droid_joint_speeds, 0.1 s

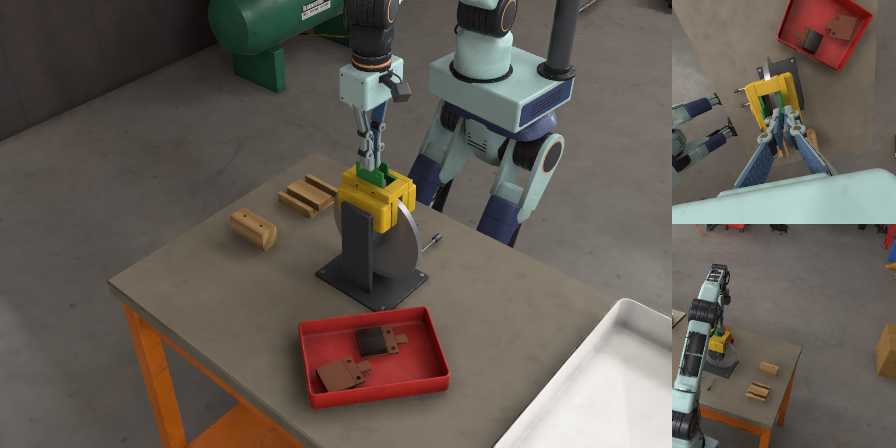R joints -12 38 13 62 -8 81 -71, 594 199 1092, 0 0 -100, 100 10 0, 4. Torso joints 355. Camera 1369 984 1839, -51 -58 -63, -74 67 -2

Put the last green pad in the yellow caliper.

[0.01, 0.04, 0.00, 0.14, -0.01, -0.18, 0.02, 1.00, 0.000]
